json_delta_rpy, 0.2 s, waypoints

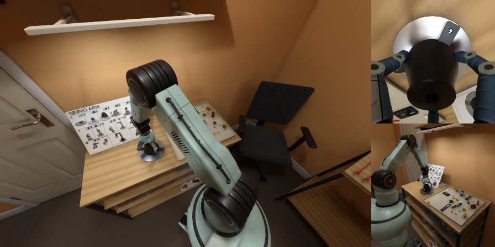R 483 -14 847, -1 1 -100, 100 0 -1, 90, tips 0 -54 147, 44 26 146, -46 28 147. Base. Head -48 48. Camera 23 151 1553, 45 -50 -74, -74 -67 0

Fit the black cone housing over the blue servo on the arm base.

{"arm": {"position": {"x": 0.0, "y": 0.0, "z": -5.0}, "rotation": {"roll": 0.0, "pitch": 0.0, "yaw": -0.3}, "grip": 0.53, "thumb": {"thumb_x": 0.0, "thumb_y": 11.5, "thumb_z": -0.8}, "index": {"index_x": -23.9, "index_y": -8.0, "index_z": -4.0}, "middle": {"middle_x": 22.1, "middle_y": -10.5, "middle_z": -3.0}}, "base": {"forward": -0.1, "left": -0.1, "turn_left": 0.0}}
